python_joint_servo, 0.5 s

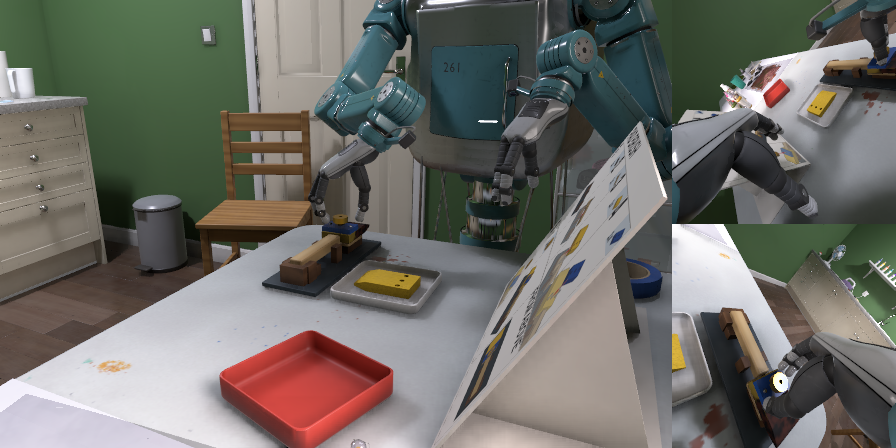R joints 52 3 -66 87 5 -113 102, 494 -46 818, 0 0 -100, 70 -71 0, 45, tips 15 17 125, 21 77 125, 4 77 125. L joints 8 25 -10 143 13 -101 26, 388 232 891, 0 0 -100, -100 0 0, 96, tips 15 12 123, 21 -106 124, 4 -106 125. Torso joints 291. Base. Camera 1188 586 1098, -70 -65 -30, -68 73 -2
right.servo_j([0.904, 0.060, -1.154, 1.511, 0.085, -1.968, 1.777])
right.gripper.move(0.045)
right.move_thumb(0.015, 0.017, 0.125)
right.move_index(0.021, 0.077, 0.125)
right.move_middle(0.004, 0.077, 0.125)
left.servo_j([0.132, 0.430, -0.168, 2.502, 0.231, -1.760, 0.448])
left.gripper.move(0.096)
left.move_thumb(0.015, 0.012, 0.123)
left.move_index(0.021, -0.106, 0.124)
left.move_middle(0.004, -0.106, 0.125)
torso.move(0.291)
base.move(0.000, 0.000, 0.000)

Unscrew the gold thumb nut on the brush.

right.servo_j([0.903, 0.061, -1.155, 1.513, 0.085, -1.968, 1.776])
right.gripper.move(0.028)
right.move_thumb(0.015, 0.022, 0.125)
right.move_index(0.021, 0.071, 0.125)
right.move_middle(0.004, 0.072, 0.126)
